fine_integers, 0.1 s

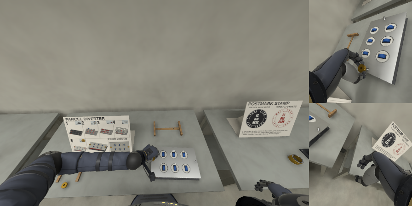R 141 -499 162, 0 0 -100, 98 -20 0, 27, tips 15 26 124, 23 67 125, 7 68 125, -10 40 66, -21 39 59. L 336 -1 93, 0 0 -100, -69 73 0, 22, tips 15 -28 124, 24 -65 125, 6 -66 125, -10 -42 56, -22 -42 51. Base. Camera 132 -5 798, 70 -3 -72, -4 -100 0
14081,-49919,16240,-24306,-19888,74,2660,1459,2612,12441,2329,6749,12517,655,6795,12481,-1021,4050,6618,-2138,3901,5933,33595,-82,9310,-11626,29154,52,2239,1541,-2800,12361,2400,-6464,12487,585,-6613,12490,-981,-4238,5587,-2179,-4171,5050,0,0,0

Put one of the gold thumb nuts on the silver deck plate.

14024,-49842,16303,-24312,-19895,67,2626,1478,2651,12434,2323,6694,12505,651,6718,12476,-1024,4053,6637,-2108,3903,5932,33682,-615,8600,-11286,29326,-59,744,1628,-4266,11958,2278,-5700,12276,630,-5841,12170,-991,-4256,5573,-2143,-4173,5039,4,1,-4
